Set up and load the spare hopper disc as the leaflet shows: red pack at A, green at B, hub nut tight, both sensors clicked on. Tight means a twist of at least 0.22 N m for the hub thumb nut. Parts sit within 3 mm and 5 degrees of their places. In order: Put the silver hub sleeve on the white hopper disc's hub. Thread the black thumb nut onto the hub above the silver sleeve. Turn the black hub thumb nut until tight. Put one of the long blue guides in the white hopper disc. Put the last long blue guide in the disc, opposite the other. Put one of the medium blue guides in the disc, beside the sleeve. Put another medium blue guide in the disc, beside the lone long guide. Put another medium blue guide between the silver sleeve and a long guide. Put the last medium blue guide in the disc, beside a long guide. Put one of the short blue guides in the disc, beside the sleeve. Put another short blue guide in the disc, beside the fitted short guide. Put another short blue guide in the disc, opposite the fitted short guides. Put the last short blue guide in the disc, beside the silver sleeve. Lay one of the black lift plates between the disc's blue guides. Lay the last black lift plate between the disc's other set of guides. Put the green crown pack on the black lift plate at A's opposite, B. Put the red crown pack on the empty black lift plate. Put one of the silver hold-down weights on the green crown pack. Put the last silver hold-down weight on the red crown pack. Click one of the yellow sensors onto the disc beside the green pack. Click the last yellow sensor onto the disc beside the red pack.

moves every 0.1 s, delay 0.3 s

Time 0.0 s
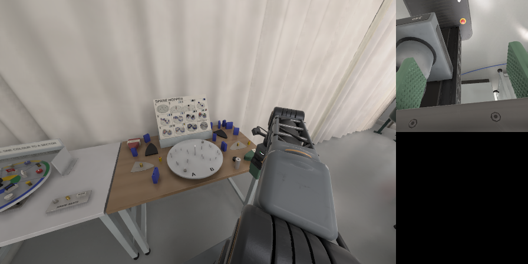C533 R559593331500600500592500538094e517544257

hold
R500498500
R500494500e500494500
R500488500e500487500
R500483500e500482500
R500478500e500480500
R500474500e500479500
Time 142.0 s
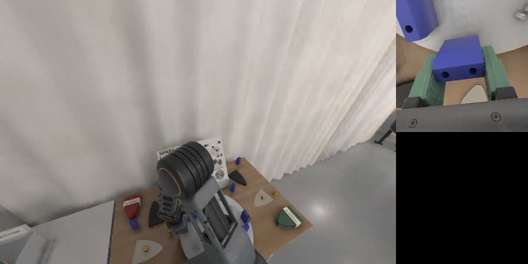C533 R481684325522597509538500408044e492556301

R499503501
R500505500
R500505500
R500504500
R500504500
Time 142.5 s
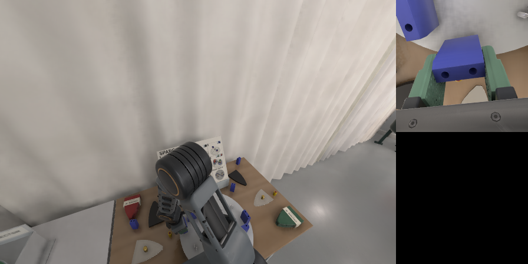C533 R480685326523597509538500408044e491557301

R500505500
R500505500
R500505500
R500505500
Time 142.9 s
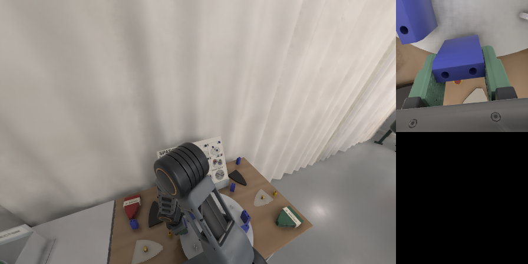C533 R480687326523597509538500408044e490558303

R500505500
R500504500
R500504500
R500504500
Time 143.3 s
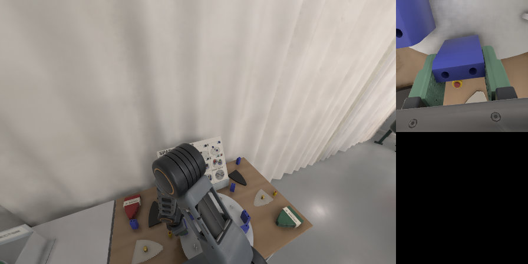C533 R480690326523597509538500408044e488560304

R500504500
R500500500
hold
hold
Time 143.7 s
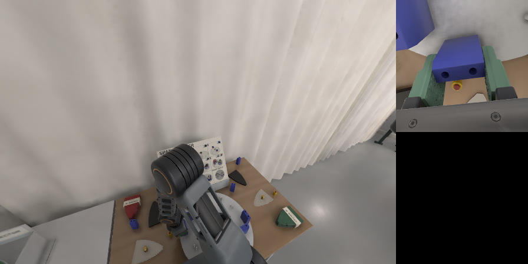C533 R480691326523597510538500407044e487561305

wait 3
R500500501500500500514
R500500501500500500512
hold
hold
R500500500
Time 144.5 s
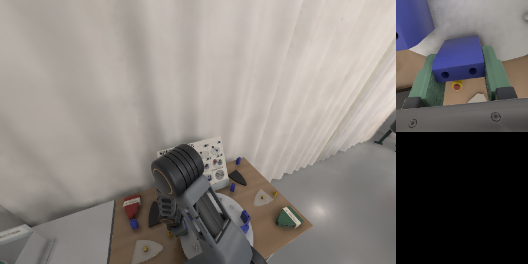C533 R480691326523597509538500408044e487561305

hold
R500496500
R501486500
R500475500
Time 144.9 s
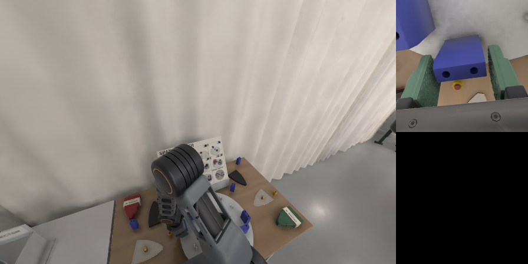C533 R480691326523597509538500407056e487561305

R495463501
R484464502499502501483
R466481503498504503500
R451498506498506505500
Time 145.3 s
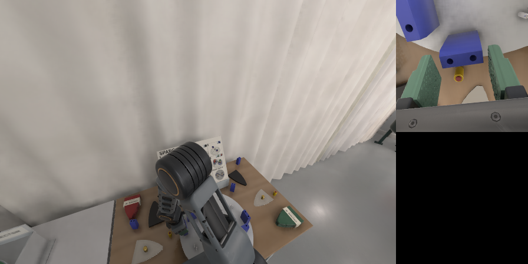C533 R480683326523597510538500408056e491557302

R446506507498506505500
R445508508498506506500
R446509508499506506500
R446510508499506506500
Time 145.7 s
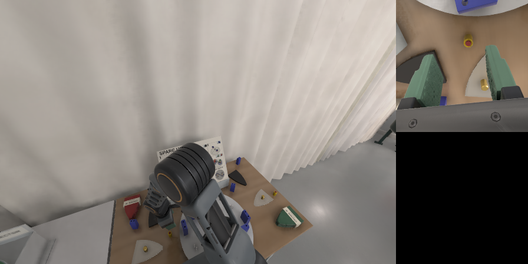C533 R464676328518598506531500405046e493554297

R445511507498507507500
R447511506499506506500
R450512506499506506500
R456513505499505506500
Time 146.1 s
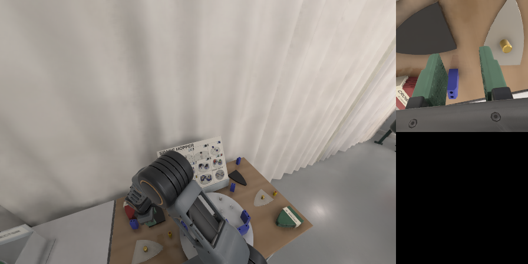C533 R440680331510599502523500403039e481563301

R464513506500505505500
R474513505500504504500
R484513503
R492511501
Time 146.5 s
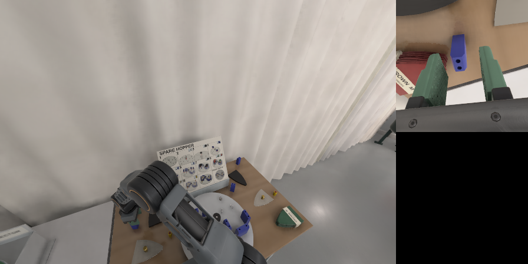C533 R419685334503600500514500401039e471574303

R497506500
hold
hold
R500508501
